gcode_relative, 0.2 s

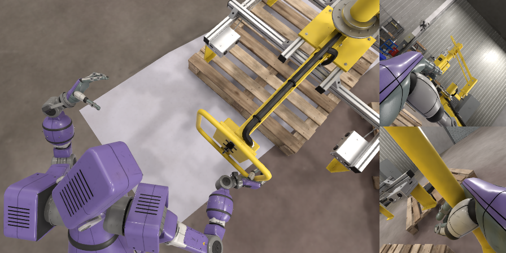R 355 -660 602, 76 -55 -34, -58 -81 0, 6, tips 15 36 125, 21 57 125, 4 57 125, -12 58 122. L 529 83 967, -14 -99 6, -92 11 -38, 96, tips 15 12 123, 21 -106 124, 4 -106 125, -13 -107 122. Camera 228 -306 1781, 25 3 -97, 13 -99 0

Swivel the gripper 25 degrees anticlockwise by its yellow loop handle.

T1 G91 G1 X-3.8 Y-9.2 Z0.2 A0.0 B0.0 C0.0 S5.8
